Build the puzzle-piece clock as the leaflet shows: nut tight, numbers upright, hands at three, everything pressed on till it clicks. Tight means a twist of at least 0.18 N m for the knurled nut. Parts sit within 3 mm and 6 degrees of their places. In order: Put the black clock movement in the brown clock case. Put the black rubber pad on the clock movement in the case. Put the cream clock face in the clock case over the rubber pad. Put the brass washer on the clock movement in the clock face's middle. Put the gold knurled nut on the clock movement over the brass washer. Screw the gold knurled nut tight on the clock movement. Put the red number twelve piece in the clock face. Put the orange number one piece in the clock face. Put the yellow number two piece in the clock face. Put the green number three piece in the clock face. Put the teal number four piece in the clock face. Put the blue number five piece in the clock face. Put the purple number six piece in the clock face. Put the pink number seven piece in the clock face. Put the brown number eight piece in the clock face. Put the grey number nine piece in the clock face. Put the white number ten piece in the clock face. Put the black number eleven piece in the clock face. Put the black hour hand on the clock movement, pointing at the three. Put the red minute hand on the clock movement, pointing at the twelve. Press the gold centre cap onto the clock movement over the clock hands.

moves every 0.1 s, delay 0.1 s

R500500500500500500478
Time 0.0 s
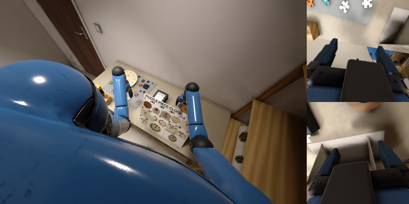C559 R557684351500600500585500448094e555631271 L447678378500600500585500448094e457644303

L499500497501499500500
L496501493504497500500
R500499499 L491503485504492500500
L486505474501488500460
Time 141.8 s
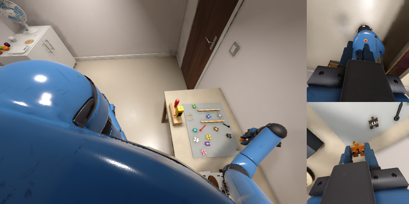C559 R653692287500600500542500591032e588639241 L424686334500600500599500515026e463650268

R528497447500535500500
R526498447499535500500
R521499446499534500500
R516499444500534500500
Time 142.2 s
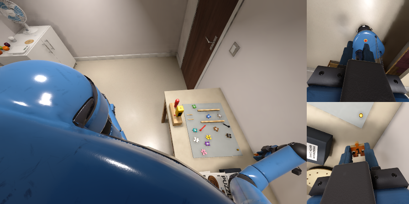C559 R665691264500600500584500555032e592640232 L424686335500600500599500515026e463650268

R510500442500534500500
R506500440499533500500
R505499440499532500500
R505499441499532500500
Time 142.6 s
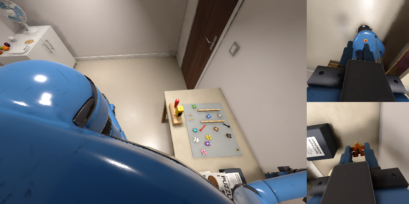C559 R670691238500600500600500505032e592641223 L424686335500600500599500515026e463650268

R504499441499532500500
R503499440500532500500
R503499441500532500500
R503499441499532500500
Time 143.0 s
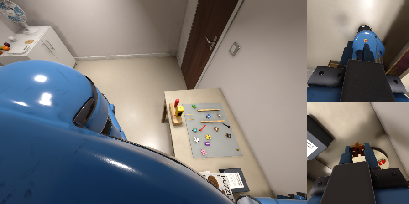C559 R672690211500600501590501456032e593641214 L424686335500600500599500515026e463650268

R504499441499532500500
R504499441499532500500
R504500441499532500500
R504502442500531500500
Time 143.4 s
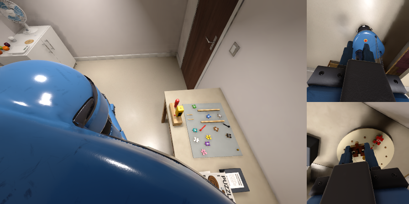C559 R674690184500600500558500418032e597638204 L424686335500600500599500515026e463650268

R504503444500530500500
R503504450499527500500
R502511464499519500500
R501520478499512500500
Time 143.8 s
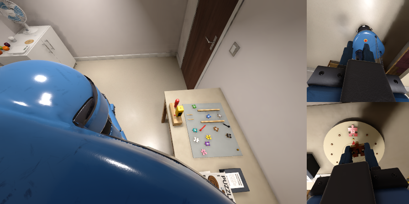C559 R675692160499600501515501401032e603632193 L424686335500600500599500515026e463650268

R500532489499506500500
R500540496500502499500
R500535500
R501524501
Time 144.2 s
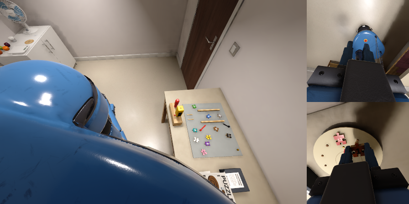C559 R675705153499600501503501400032e607627188 L424686335500600500599500515026e463650268

R500512502
R500503501
hold
hold
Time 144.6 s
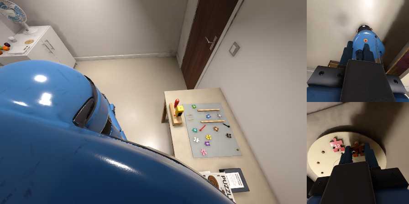C559 R675712154500600501503501400032e608625187 L424686335500600500599500515026e462650268

R499507500499500500490
R499514500499499500490
R500514501500499500490
R501511500
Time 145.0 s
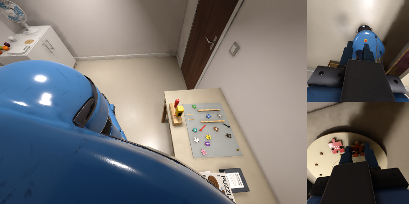C559 R675715154500600500504500400032e610624187 L424686335500600500599500515026e463650268

R501508500
R500507500
hold
hold
